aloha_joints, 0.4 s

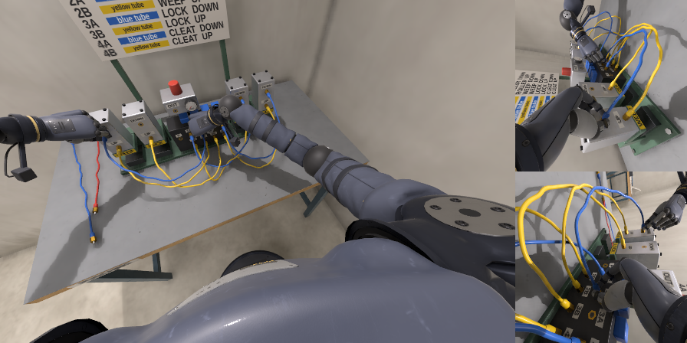R joints 49 11 -48 75 56 -54 -70, 649 39 108, 62 7 -78, -12 99 0, 0, tips 19 38 123, 18 58 125, 6 45 63, -10 43 56, -22 41 51. L joints 103 65 -115 88 131 -35 -97, 619 331 208, 60 5 -80, -10 100 -1, 0, tips 18 -39 123, 17 -59 125, 7 -45 63, -11 -43 56, -22 -42 51. Torso joints 761. Base. Camera 107 -22 608, 51 -16 -85, -30 -95 0
[1.790, 1.140, -2.001, 1.538, 2.286, -0.609, -1.699, 0.00, 0.018, -0.039, 0.123, 0.017, -0.059, 0.125, 0.007, -0.045, 0.063, -0.011, -0.043, 0.056, -0.022, -0.042, 0.051, 0.859, 0.194, -0.844, 1.315, 0.977, -0.944, -1.226, 0.00, 0.019, 0.038, 0.123, 0.018, 0.058, 0.125, 0.006, 0.045, 0.063, -0.010, 0.043, 0.056, -0.022, 0.041, 0.051, 0.761, 0.000, 0.000, 0.000]

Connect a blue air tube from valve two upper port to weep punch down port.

[1.831, 1.142, -2.051, 1.558, 2.290, -0.580, -1.690, 0.00, 0.019, -0.066, 0.110, 0.021, -0.031, 0.110, 0.007, -0.045, 0.063, -0.010, -0.043, 0.056, -0.021, -0.042, 0.051, 0.850, 0.201, -0.845, 1.342, 0.948, -0.941, -1.198, 0.00, 0.019, 0.066, 0.110, 0.022, 0.030, 0.111, 0.006, 0.045, 0.063, -0.010, 0.042, 0.056, -0.021, 0.041, 0.051, 0.760, 0.000, 0.000, 0.000]
